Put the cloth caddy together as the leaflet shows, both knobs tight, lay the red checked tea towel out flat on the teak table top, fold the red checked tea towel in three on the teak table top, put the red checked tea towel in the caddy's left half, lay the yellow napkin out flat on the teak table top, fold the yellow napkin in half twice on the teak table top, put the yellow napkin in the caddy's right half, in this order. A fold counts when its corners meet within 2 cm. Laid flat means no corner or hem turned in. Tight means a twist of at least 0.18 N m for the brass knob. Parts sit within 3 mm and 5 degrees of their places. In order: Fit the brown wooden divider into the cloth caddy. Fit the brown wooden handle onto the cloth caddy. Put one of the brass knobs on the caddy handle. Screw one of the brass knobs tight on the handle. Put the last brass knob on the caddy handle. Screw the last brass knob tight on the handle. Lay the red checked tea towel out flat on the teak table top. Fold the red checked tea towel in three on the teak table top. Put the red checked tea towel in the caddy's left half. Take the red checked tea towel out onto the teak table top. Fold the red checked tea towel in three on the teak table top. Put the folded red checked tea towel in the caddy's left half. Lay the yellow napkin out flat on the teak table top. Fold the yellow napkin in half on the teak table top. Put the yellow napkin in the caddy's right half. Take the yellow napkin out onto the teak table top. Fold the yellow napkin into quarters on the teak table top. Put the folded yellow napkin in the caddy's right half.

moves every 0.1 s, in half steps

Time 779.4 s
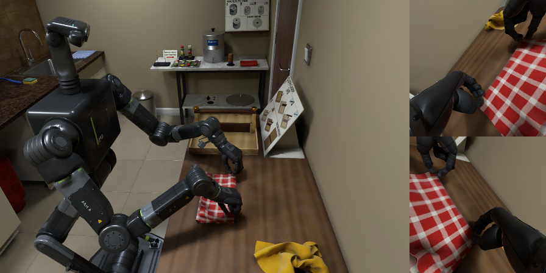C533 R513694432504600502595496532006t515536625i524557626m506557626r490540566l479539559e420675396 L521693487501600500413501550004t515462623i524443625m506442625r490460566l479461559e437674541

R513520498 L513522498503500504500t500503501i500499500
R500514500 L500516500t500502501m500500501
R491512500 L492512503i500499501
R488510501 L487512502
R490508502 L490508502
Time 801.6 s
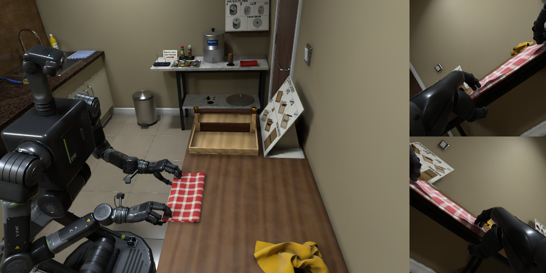C533 R450707437576565501565424499050t515514624i524579625m506580625r490540566l479539559e330705396 L455707495573567485435575512051t515486624i524420625m507420625r490460566l479461559e348705560

hold
Rm500499500 Lm499505499
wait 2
R504500500499498497500 L504502500499500497500t500499500m500502500
R504500500501498494500t500505500i500498500m500498500r500500499 L507500499499500493500t500494500i500503500m500503500r500500499l500500499
R505500498499500493500t500502500r500499500 L507498499498500490500t500498500i500502500m500502500r500500501l500500501
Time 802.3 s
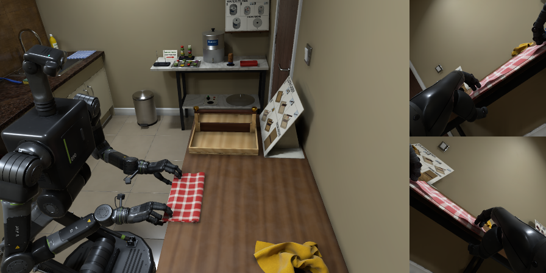C533 R451707437578563502563422499049t515515624i524579625m506579625r490540566l479539559e330705397 L455706495575565485436576512048t515484624i524421625m506421625r490460566l479461559e347705559

R504500500499500493500t500505500i500495500m500496500r500499500 L505498498498500490500t500495500i500505500m500505500l500500501
R504498500500500491500t500504500m500496500r500500501 L507498499497500492500t500496500i500505500m500505500r500500501
R504498500500500491500t500507500i500494500m500493500r500501500 L507498499498500490500i500505500m500507500
R506498501500500491500t500504500m500490500 L507498499498500490500t500496500i500505500l500500499
R506498501499500493500t500503500i500496500m500494500 L505498498498500490500t499496500i500505500m500505500
